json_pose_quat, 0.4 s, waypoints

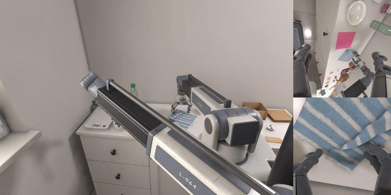R 211 -698 818, -1 -1 -100, 96 28 -2, 90, tips 0 -52 146, 12 56 146, -12 55 146. L 521 -327 1039, -21 -52 -83, 23 -85 47, 126, tips 0 75 145, 12 -74 147, -12 -74 147. Camera 242 363 1478, 18 -87 -46, -98 -18 -5
{"right": {"position": [0.211, -0.698, 0.818], "rotation": [0.002, -0.600, -0.800, 0.010], "gripper": 0.090, "thumb": [0.000, -0.052, 0.146], "index": [0.012, 0.056, 0.146], "middle": [-0.012, 0.055, 0.146]}, "left": {"position": [0.521, -0.327, 1.039], "rotation": [0.259, 0.953, 0.084, -0.131], "gripper": 0.126, "thumb": [0.000, 0.075, 0.145], "index": [0.012, -0.074, 0.147], "middle": [-0.012, -0.074, 0.147]}}

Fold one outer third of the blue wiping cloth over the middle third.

{"right": {"position": [0.211, -0.691, 0.846], "rotation": [0.004, -0.601, -0.799, 0.013], "gripper": 0.085, "index": [0.012, 0.051, 0.147], "middle": [-0.012, 0.050, 0.147]}}
